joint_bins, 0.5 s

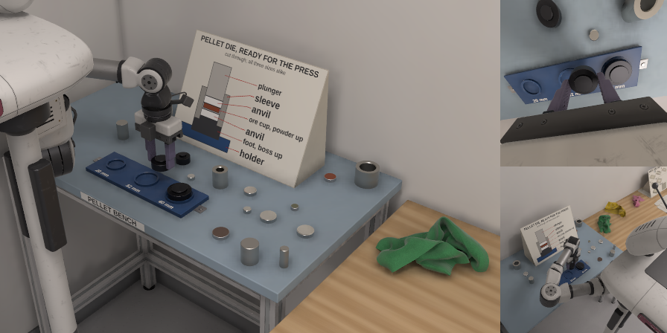R joints -71 96 85 136 83 89 114, 572 17 77, 1 1 -100, 2 -100 -1, 50. Torso joints 631. Base. Camera -449 -1058 992, 66 52 -54, 62 -79 0

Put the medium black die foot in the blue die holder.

105 121 142 137 143 123 142 92 128 128 128 128
